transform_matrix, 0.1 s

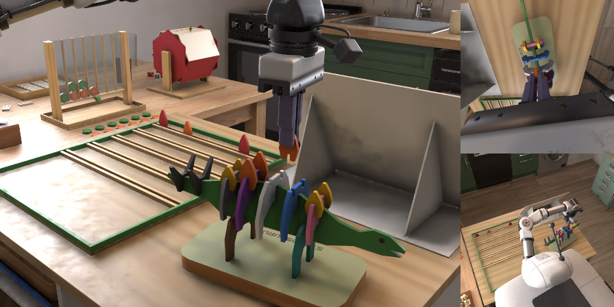R 552 -484 236, 0 1 -100, -100 -9 0, 5. Base. Camera -56 -838 487, 74 56 -37, 60 -80 0
matrix: 0.091 -0.996 0.001 0.552 -0.996 -0.091 0.005 -0.484 -0.005 -0.001 -1.000 0.236; gripper: 0.005
base: 0.000 0.000 0.000

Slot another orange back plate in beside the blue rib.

matrix: 0.096 -0.995 -0.005 0.541 -0.995 -0.096 0.000 -0.499 -0.001 0.005 -1.000 0.216; gripper: 0.000
